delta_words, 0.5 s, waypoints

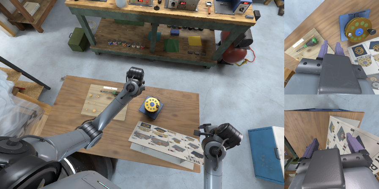R 330 713 38, 0 100 0, 5 0 -100, 94. L -29 752 329, 1 100 0, 60 0 -80, 28. Base. Camera 912, 0 93 38, 100 0 0

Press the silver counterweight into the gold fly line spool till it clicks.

R right 0 L left 27 up 1 away 17 tipaway 0
